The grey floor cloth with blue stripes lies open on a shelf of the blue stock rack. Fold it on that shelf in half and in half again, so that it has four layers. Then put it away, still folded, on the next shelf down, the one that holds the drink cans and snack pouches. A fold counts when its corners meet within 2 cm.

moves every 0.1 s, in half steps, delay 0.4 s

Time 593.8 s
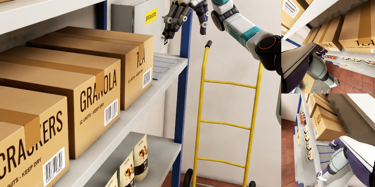C521 R549570631500600500410500457093t515490622i521603619m504605623r487605619l472601598e593579697 L531561532500600500590500543093t515510622i521397619m504395623r487394619l472399598e614538491

hold
R500504500e502504501 L500504500e489518495
R500518500e506514502 L500518500e474550489
R500534500e509528501 L500534500e465578488
R500546500e504544501 L500546500e462590488
R502550501e496552499 L500552500e465590491
R502548501e497550501 L500550500e470582494
R501544498e502540501 L500542500e474572499
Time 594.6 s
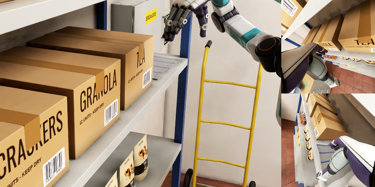C521 R549573631500600500410500457093t515490622i521603619m504605623r487605619l472601598e593581697 L532564532500600500590500543093t515510622i521397619m504395623r487394619l472398598e611543489

R501536498e504534501 L503536499e477564501
R502534501e507530500 L503536499e478564504
R502528501e516524501 L502530501e476566510
R502516501e519510501 L502516501e475556515
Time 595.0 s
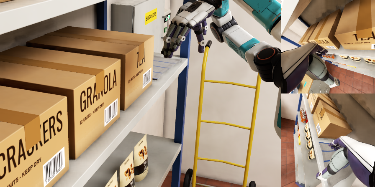C521 R549584631500600500410500457093t515490622i521603619m504605623r487605619l472601598e593591698 L531575532500600500590500543093t515510622i521397619m504395623r487394619l472398598e603562487

Re512500501 L502504501e483530510
hold
hold
hold
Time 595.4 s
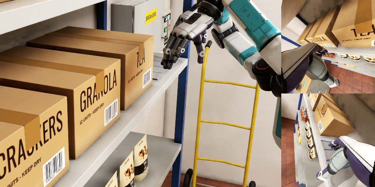C521 R549591631500600500410500457093t515490622i521603619m504605623r487605619l472601598e595598698 L531582532500600500590500543093t515510622i521397619m504395623r487394619l472399598e598576488

R500500500500502500500 L501502503
R500500500500508500500 L505502511500506500500t500499500m500501500r500501500
R500500500500518500500t500501500i500499500m500498500r500498500l500499501 L510504521500512500500i500501501m500502500r500502500l500501501e505496496
R499500502500526500500t500505501i500498501 L513508531500518500500t500494501i500503501e509490494
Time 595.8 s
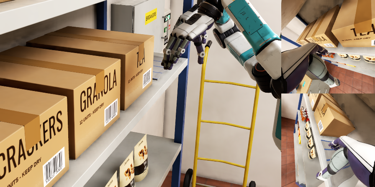C521 R549591631500600500410500457093t515490622i521603619m504605623r487605619l472601598e597598698 L532582532500600500590500543093t515510622i521397619m504395623r487394619l472399598e596580489

R499500502500532500500t500501500i500499500m500499500r500499500 L515510537500522500500t500499500i500501500e511488495
R498500503500534500500t500504501i500499501m500499501r500499500 L515510542500524500500t500496500i500502500m500501500r500501500l500501501e512484496
R496500502500536500500t500513502i500494502m500496501r500498500l500498501 L515510542500524500500t500490501i500505501m500504500r500502500l500502501e511484498
R496500502499536502500t500501500i500498501m500497500 L515510545500524500500t500499500i500500501m500502500r500502500e508488498
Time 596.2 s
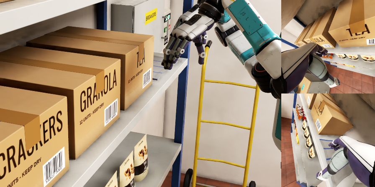C521 R549591631500600500406500465093t515491622i521603619m504604623r487604620l472601599e598596698 L532582536500600500593500538093t515509622i521397619m504396623r487396619l472399599e596580489

R497500505501536503500t500505500i500497501m500499500r500497500l500498501 L515510545502526501500t500501500i500500501e510484500
R495502507500536500500t501516500i500491502m500495500 L516512547503526499500m500501500r500501500e510484500
R497502505500534500500t500497498i500499500m500499499r500498500l500501500 L516512547501526498500t500501499i500499499m500502500r500501500l500498499e507488505
R497502505500534500500t500496499i500499500l500499501 L515512549500526500500t500499499i500502500m500503500r500503500l501500500e497496508
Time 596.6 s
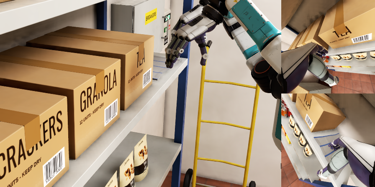C521 R548591632500600500400500491086t515499624i521599621m504601624r488602620l472599600e605588697 L536585545500600499598500520086t515501623i521401620m504399623r488398619l472401600e599577488

R495504507500536500500i500503499m500501499r500499500l500501499 L514514551500526500500t500497500i500503501m500502500r500504500l500502501e489508509
R496504509500536500500i500500501m500499500r500498500l500499501 L515514552500526500500t501482501i500510502m500506500l500504502e486510513
R495504511500534500500t500501499i500499500m500496500r500496500l500496502 L514516554500528500500t500498500i500498500m500503500l499500500
R494504513500534500500 L515516559500528500500t500501499i500499500m500503500r500502500l500501500
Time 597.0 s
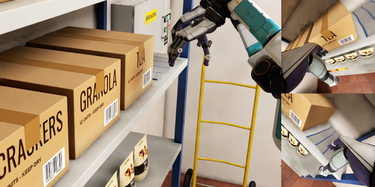C521 R547592633500600500402500518078t515504623i521594622m504598623r488599620l472599600e610579694 L539588555500600500600500500089t515504622i521400620m504401623r488400620l472401600e601574489

R493506514500536500500t500499499i500502499m500498500r500500499l500499500 L516518562501528498500t499504499i500502501m500503500r500504500l501504502
R491508516500536500500t500502500i500499500m500496500r500498500l500499500 L514520568503528499500l500504502
R492510519502534501500t500504500i500496501m500495500r500496500l501497501 L513522572502528501500i499500500m500501500r500501500l500495498
R490514525502532501500t500505500i500494502m500494500r500494500l500498501 L512526581500528500500t500497500i500501500m500503500r500503500l500496498
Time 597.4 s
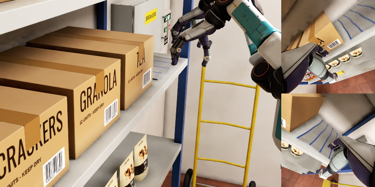C521 R545593635500600500410500544081t515500622i521595621m504597623r488596620l472596601e614571690 L542591567500600499598500480076t515495623i521404621m504405623r488403620l471403601e598575492

R489518534500530500500t500504500i500494501m500495500r500495500l500498501 L508530591500526500500t500496500i500504501m500505500r500505500l500499500e481498552
R486522544500518500500t500504500i500494501m500495500r500495500l500496502 L496532597503518499500t500496500i500503501m500505500l500505502e496474555
R487524550501504498500i500494500m500495500r500495500l500497501 L482532592506508499500t500497500i500504501m500505500r500505500l500508503e504460564
R491526552502492497500t500503500l500498501 L457528582511502498500t500497500i500504500m500504500r500504500l501507503e504468564
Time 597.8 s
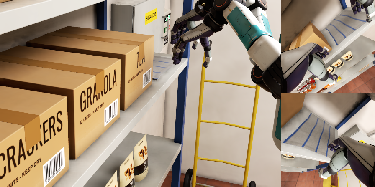C521 R543595639500600500425500566075t515503622i521593622m504592623r488593619l472593602e615564685 L545596582500600500591500459076t515497622i521406622m504408623r488407620l472403601e593578498

R494528554504482498500t500503500i500497500m500497500r500496500l500496501 L434522571517498497500i500505500m500504500r500505500e500480566
R495528553505476496500t500503500r500498500 L420518559519494496500t500498500i500506500r500503500l500504502e495492567
R496526551505472496500t500503500i500499500m500498500r500498500 L418516552519492496500t500498500m500502500r500502500l500502501e484516565
R499522543505474496500t499500500i500498500m500499500 L431512540517492497500t500497500l500504501e481530552
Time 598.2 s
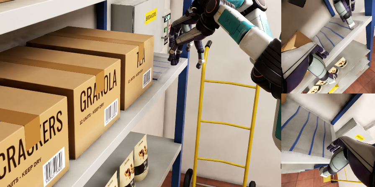C521 R541600649501600500432500573064t515507622i521585623m504586623r488586619l472590604e616566686 L542603603501600502586500449066t515493622i521410623m504414623r488413620l472408603e591574511

R501516530504480498500t500507500i500495500m500498500l500498501 L447508527514494497500t500498500
R501506516503488499500t500500501i500500501m500499500l500505499 L470502511t500495500i500504501m500502500
Rt500501500i500499500l500502500 Lt500501500i500501500m500501500l500497499
Ri500502500l500498501 L501498498502498501500t500499500l500501500
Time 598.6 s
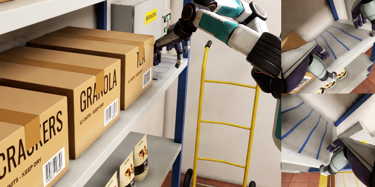C521 R539606660503600504420500559058t515511622i521583623m504583623r488584619l472586605e619578694 L526607616505599515588503452058t515490622i521417623m504417623r488416620l472413605e589573527

Lm500499500
Li500499500l500502501
R500502500 L500502500
R494512501499492502500 L494510501497496501500
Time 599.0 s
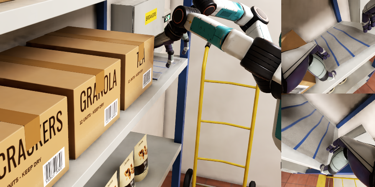C521 R539608664503600505415500553054t515512622i521581623m504582623r488583619l472588605e622583697 L521608619505598519589504454054t515488622i521419623m504418623r488416620l472414605e587578532

R491522503497484501500 L489522502496490502500
R491536506497484501500 L488536506496490502500
R492544504498488503500 L491544503497492501500
R496540499 L496540499
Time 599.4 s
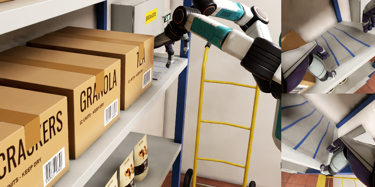C521 R539608664503600505415500553055t515512622i521582623m504582623r488583619l472584606e622583697 L520608619505598519589505455054t515487622i521418623m504417623r488416620l472416606e587578532

R499528497 L499530497
R503518499m500501500 L501520498
R500518500 Lt499502501
Lt498504501m499501500r499501500
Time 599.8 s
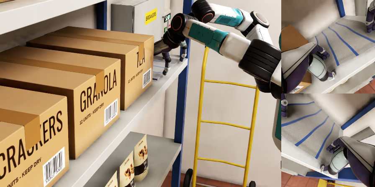C521 R537617665502600504410500543055t515512622i521582623m504582623r488583619l472584606e624588699 L518617620503598517592504461054t515487622i521418623m504417623r488416620l472416606e586580534

Rt501498501 Lm499501500
R497516501t501497501i500498500m500499501 Lt497504501r499501500
R497514501 L498516503t497505501m499501500
R497510501t501499501r500498500l500498500 L496512502t498502501m500502500r500502500l500502500
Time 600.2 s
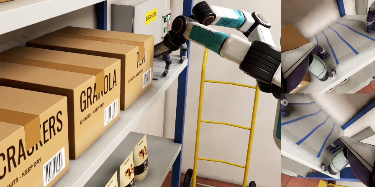C521 R537617664500600504410498543054t515514621i521584623m504583622r488583619l472584606e625589699 L518617619502598518592505461053t517485621i521418623m505417623r488416619l472416606e585580533

Rt500503501i500496500m500496500r500495500l501495501 Lt499498501i500504500m500505500r500505500l500505501
R500510500499500497500i500495500m500495500l500497501 Lr500505500l500503501
Rt500504500i500495500m500495500r500495500l501500500 Lt499497500m500504500r500505500l500499500
Ri500495500m500495500r500495500l500498500 Lt499497500i500504500m500504500r500505500l500501500
Ri500495500m500495500r500495500l500496501 Li500504500m500504500r500505500l500504501
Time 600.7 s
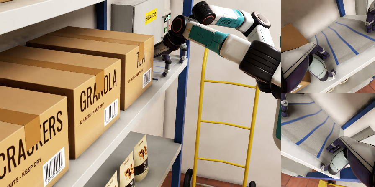C521 R537617664500600504410499543054t515513622i521583623m504582623r488583619l472584606e625589699 L518617620503598517592504461053t516486622i521418623m504418622r487417619l472416606e585581534

Rt500504500i500495500m500495500r500495500l500497501 Lt499496500i500505500m500504500r500505500l500503501
Rt500505500i500495500m500495500r500495500l500498501 Li500506500m500504500r500505500
Ri500495500m500495500r500495500l500495501 Lt499495500i500506500m500504500r500505500l500504501
Rt500506500i500494500m500495500r500495500 Li500506500m500504501r500505500l500505501
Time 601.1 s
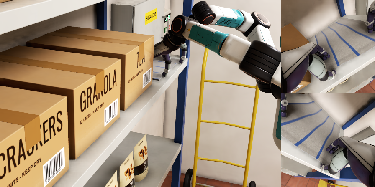C521 R537617664501600504410499543049t515515622i521579623m504578623r488577619l473581607e625589699 L518617619503598517592504461048t516485622i521422623m504422623r487422619l472419606e585580534

Ri500494500m500495500r500495500l500495500 Lt499494500i500506500m500504501r500505500l500505501
Rt500506500i500493500m500495500r500495500l500497500 Li500506500m500504500r500505500l500505500
Rt500507500i500493500m500495500r500495500l500496500 Lt499494500i500507499m500505500r500506500
Ri500492499m500495500r500495500l500494500 Lt499494500i500507499m500505500r500506500l500503500
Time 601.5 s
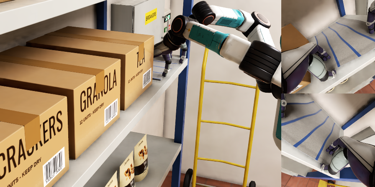C521 R537617664501600504410499543044t515515622i521575623m504573623r488570619l472576607e625589699 L518617619503598517592505461042t516485622i521429623m504426622r488427620l472422607e585580534

Rt500508499i500492499m500495500r500495500 Lt499494500m500505500r500506500l500505500
Rt501508499i500493499m500495500r500495500l500495500 Lt499493500m500505500r500506500l501506500
Rt501508499m500496500r500495500l500495500 Lt499493499i500503499m500505500r500506500l501505500
Rt501507499i500496499m500496500r500495500l500495500 Lt499492499i500504499m500504500r500506500l500505500
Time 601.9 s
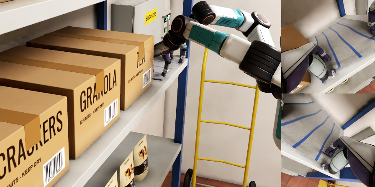C521 R537617664501600504410499543036t515517623i521568623m504568623r488564619l472571608e625589699 L518617619502598517592505461034t516482622i521437623m504430623r488432620l472429608e585580534

Rt500507500i500495499m500496501r500495500l500495500 Lt499492499m500504500r500506500l500505500
Ri500497499m500496501r500495500l500495500 Lt499494500i500497501m500504501r499501500l500506500
Rt500507500i501500500m500496500r500495500l500495499 Lt500495500i500498500l500506499
Rt500508500i500499500m500496501r500495500l500494499 Lt500495500i500502499m500504500l500506499
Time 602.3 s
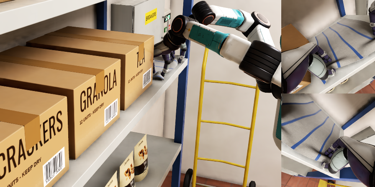C521 R537617664501600504410499543025t515522622i521561622m504561622r488558619l472564608e625589699 L518617619502598517592505461024t516479622i521442622m504437623r488438620l473435608e585580534

Rt500509499i500497499m500496500 Lt500495500i500499500m500505500
Rt500510499i500498499m500496500l500499500 Lt500494500i500497501l500501500
Rt501511499i500497499m500495500l500499500 Lt500494500m500499500
Rt501510499i500505501l500496499 Lt500495500r500499500
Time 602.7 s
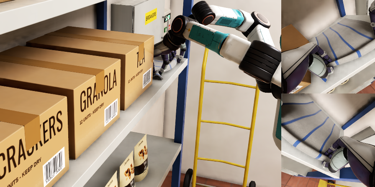C521 R537617664501600504410499543017t515525622i521557622m504556623r488551620l472557608e625589699 L518617620501598517592506461013t515470622i521442622m504442623r488441620l472442608e585580534

Rt501510499m500497500 Lt500495500i500501500l500502500
Rt501510499 Lt500495500i500503499l500504499
Rt501510499m500499500 Lt500494500i500504499m499498501l500504499
Rt501511499i500502501 Lt500494499i500503499
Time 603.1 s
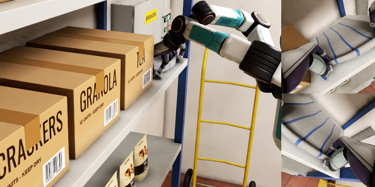C521 R538617664502600504410500543008t514529623i521554621m504551623r488548620l472554607e625589699 L518617620501598517592506461006t515464622i521441622m504445623r487441619l472445607e585580534

Rt501512498 Lt500498499i500499500l500501500
Rt501513498
Rt501513498i500498500
Rt501514498i500496499
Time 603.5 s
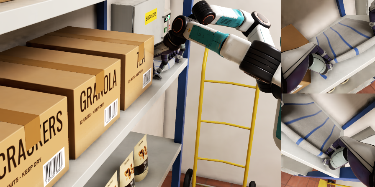C521 R538617664501600504410500543007t514532624i521559622m504550624r488548620l472549606e625589699 L518617619501598517592506461004t515461623i521441622m504443622r488440619l472449606e585580533

Rt501514497i500495499 Li500498501
Lt502483493i500504499m500503499r500502500l501492501
Rt501512496 Lt505468483i499513496m501507497r500504499
Ri500496499 Lt507460472i499521492m501511495r501505498
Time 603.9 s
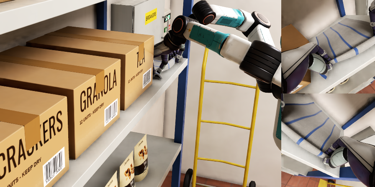C521 R538617664502600503410500543007t514534625i521560622m504551624r488548620l472549606e625589699 L518617619502598518592506461005t515461623i521440622m504443622r488440619l472450606e585580533

Ri500496499 Lr501505498
Rt501510497i500496499 L498512503r500503499
Ri500496499
Ri500496499 Lm500512495l500501500
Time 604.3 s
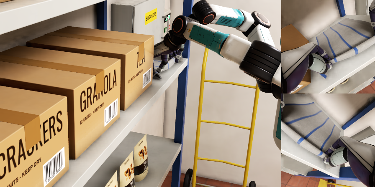C521 R538617664502600503410500543004t514535625i521556621m504552625r488548620l472549606e625589699 L518617619502598518592506461001t516457621i521439622m504443622r488442619l473444607e585580533

Ri500495499 Li499521492
Rt502519493m500494497
Rt505536483i498487495m501489495
Rt508549470i498480490m502485492 Lt505465475i493519493
R495510504t509551466i498478489m502484491 L498510499
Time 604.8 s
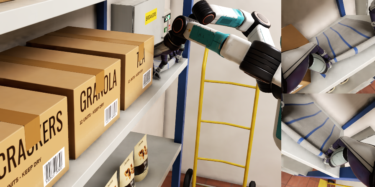C521 R538617664502600503410500543003t514535625i521553621m504551624r488548620l472549606e625589699 L518617619502598518592505461000t516456621i521440622m504443622r488446617l473442607e585580533

R504494501501498503500i500478489 L508492496496500502500e510480492
R516472494501494506500 L520470492495498507500i497523492e519462484
R534442487503490509500 L539442483495498511500l500501500e528448473
R548424480502488511500 L554424474494500515500m503513494e537438467
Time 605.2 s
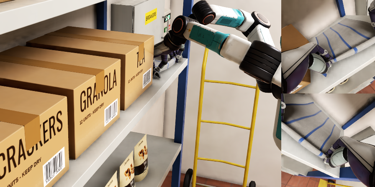C521 R538617664502600503410500543000t513536625i519552620m503550624r488548620l472549606e625589699 L518617620502598518592506461000t516453619i526440622m503444622r488446617l473443607e585580533

R555424477500488510500 L561424472494500515500i501525491e543436462
R558430477500488510500 L563428473494498515500
R560436476502490508500 L567436471495498514500t506467476m502514494
R561442474500490507500 L572442470496500512500t504464475i490524491m502517493l500503500e559440463
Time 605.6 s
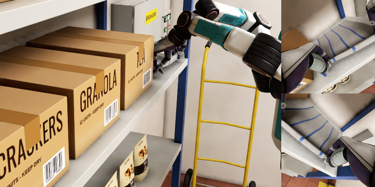C521 R540611663498600504408496539000t514537624i521552620m504551624r488548620l472549606e628589699 L522611618497599515592509461000t514451619i518437623m502443622r488446617l473443607e589573530

R554454474498492506500 L563454473496500509500i489522491l500504499e561442474
R543468484499494504500 L548468480497500505500t504464475i489524491m503516494l500504499e549460483
R522486493 L524486490i493528489l500503499e524482490
R504496498 L505496496t507465474m504517492e505496496
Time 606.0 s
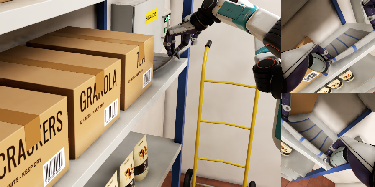C521 R553595658490599505406489531000t515537624i521552620m504551624r488548620l472549606e635589697 L535595612485598511590518461000t518450619i531441622m503444623r488446617l473444607e599560521

L497500498500498500500e498500499
L498500499
Lm502518491
hold
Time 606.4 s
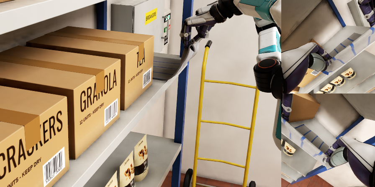C521 R562588654485599504405485527000t515537624i521552620m504551624r488548620l472549606e640589697 L546588608480598509589522461000t517448620i526437623m503444624r488447617l473449606e610551517

hold
hold
hold
hold
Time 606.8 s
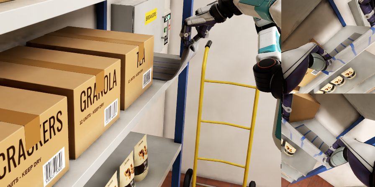C521 R561588653486599504405485527000t515537624i521552620m504551624r488548620l472549606e640588697 L546588608480597509589522461000t517447620i525436623m503444624r488447617l473449606e609551517

R480500508503504499500 L480502508501502506500
R453504516503508499500 L455504515501502513500
R426514522504512498500 L432514521501504516500
R413522527506516499500 L420524527502504521500
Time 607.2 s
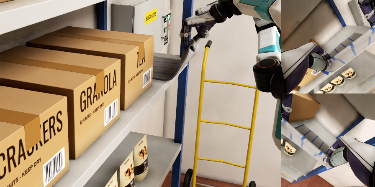C521 R561588653486599504405485527000t515537624i521552620m504551624r488548620l472549606e640588697 L546588608480598509589522461000t516447620i525436623m502444624r488447617l473449606e609551517

R412536525506518499500 L421538526505504525500e465532527
R419548522506518499500 L430550524505504525500e454546517
R430562520504514501500 L436562522504504519500e440570509
R439570518504510501500 L442572521503502514500e433586505
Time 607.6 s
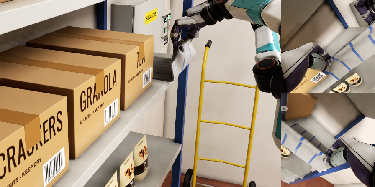C521 R550590657488599507407486533000t515537624i521552620m504551624r488548620l472549606e634585696 L535590611471595510586530459000t516447620i525436623m502444624r488447617l473449606e606553520

R453570516 L456570518502500508500e448574508
R468562512 L469560513502500504500e464560507
R483550507 L483550507e472554502
R488538504 L487540505e479542502
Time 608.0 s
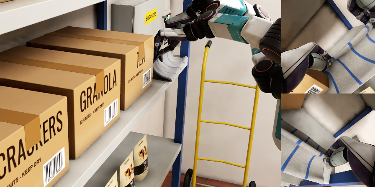C521 R533602662490599512411486544000t514537624i521552620m504551624r488548620l472549606e623581695 L519602616457589513579544458000t516447620i524436623m502444624r488447617l473449606e596564525

R482522502 L482522502
R476510500500502500500 L474508502
R473508501 L470502501500502500500
R473506501t509549468l501500500 L470500501t506466474m503516492l501501500
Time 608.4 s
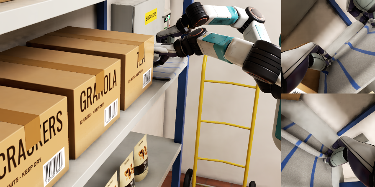C521 R526614665490599513412485545000t514537624i521552620m504551624r488548620l472549606e619584697 L512615619455588514578546458000t516447620i524436623m502444624r488447617l473449606e586578526

R483504500t506539477i498484493m501489493r499502500l500503501 L480498501t504476483i496525492m503514493r500499501l501499500
R493500500t503523490i499492497m500495496r500502500l500503501 L494496501t500495496i496516496m501507497l500496501
R499498502t501505497i499502500m500503498r500507501l499506501 L502492501t497513502i494507499m500500498r500496502l499491502
R500496500t501508498i499499500m501499499r500502500l500501500 L500490500t497508502i493511497m501505498r500503501l500500501
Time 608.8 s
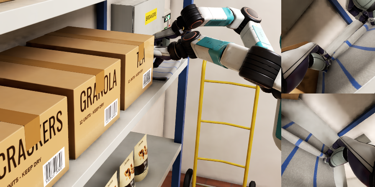C521 R521615665490599513412485545000t514537624i521552620m504551624r488548620l472549606e614584697 L507616619455588514578546458000t516447620i524436623m502444624r488447617l473449606e584583528

R500494500t502506497i499502500m501501499r500504500l501503501 L500492500t498511503i495510498m502501499r500500501l500497501
R500494500i500502500l501502500 L500492500t497511502i497508498m501500499r500498500l500497500
R502492501t502503496i499505501m500505499r500506500l500506501 L501492498t498512500i497503499m501494498r500492500l500493501
R502492501t501506497i500502501m500502500r500502500l500502500 L501492498t498506500i499505499m500497499r500497500l500498500
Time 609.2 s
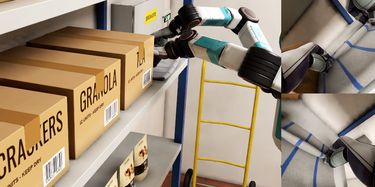C521 R519615665490599513412485545002t514537624i521553621m503554623r488552620l472554607e612584697 L505615620455588514578546458000t517453620i524437623m503444624r488444619l472444607e584583529

R500492500t501502497i499504501m500505499r500504500l500505500 L501492498t499506500i499501500m500493500r500497500l500495500
R501492498t500500499i500503501 L500494500t500501500i499500500m500493501r500498500l500497500
R503492499t500495499i500507501m501507499r500506500l500506500 L500494500t501502500i499496501m501488501r500494500l500494500
R502492501t499495500i500504501m500502501r500503500l500503500 L503492499t501498500i500497501m501493501r500498500l500498500
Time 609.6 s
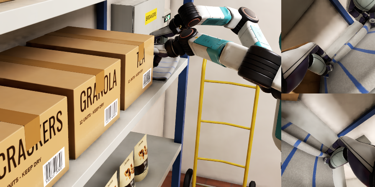C521 R519614665490599513412485545005t516538622i521558622m504557623r488557620l472558608e612584697 L505614620455588514578547458009t514467622i520442622m504444622r488441619l472440608e584583529

R500492500t499493501i500504500m500504501r500505500l500505500 L503492499t501501500i501493501m500497501r500496500l500496500
R501488498i500501500m499501501 L500490500t501500500i502496501m499502501r500498500l500498500
R501472498t500493501i500503500m500505500r500506500l500506500 L500472500t500504499i501494500m499499500r500495500l500495500
R504454498t500498501i501500500m500501500r500502500l500502500 L506452499t500501500i501499500m500501500r500499500l500499500e512474504
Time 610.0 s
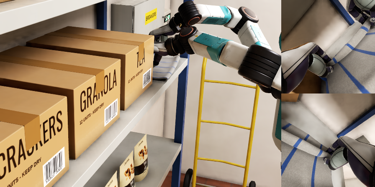C521 R519612665490599513412485545012t516537620i521563623m504563622r488561620l472563608e612584696 L505612620455588514578547458017t514469622i519440622m505435622r488437619l472435608e584582529

R522444493t500495501i500503500m500504500r500504500l500504500 L522444493t500504500i500496500m500497500r500497500l500497500e517464493
R539444486t500494500i500506500m500506500r500506500l500506500 L539446486t500506500i500494500m500494500r500494500l500495500
R550458481t500490500i500510500m500509500r500509500l500508500 L550458481t500509500i500490500m500491500r500491500l501493500
R547474481t500489500i500511500m500511500r500511500l500509499 L548474480t500511500i500489500m500490500r500489500l500490499
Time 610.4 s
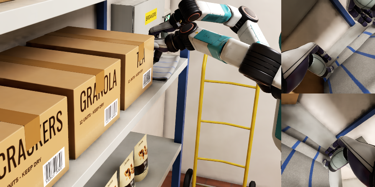C521 R519608665490599513412485545022t515529621i521566623m504566623r488566620l472569608e611583696 L505608620455588514578546458022t515471622i521434623m504434623r488433619l472431608e585581529

R530488489l500507499 L528488488m500492500l500492499
Lt500505500
hold
Ll500499500
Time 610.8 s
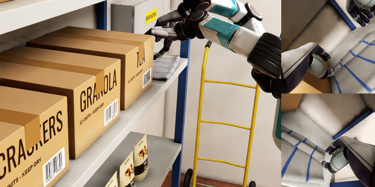C521 R528598662490599513412485545037t515522622i521574623m504574623r487574620l472576607e615579695 L513598616455588514578547458036t515478622i521426623m504426623r488426619l473425608e589573525

hold
L503498499
R500500500
hold
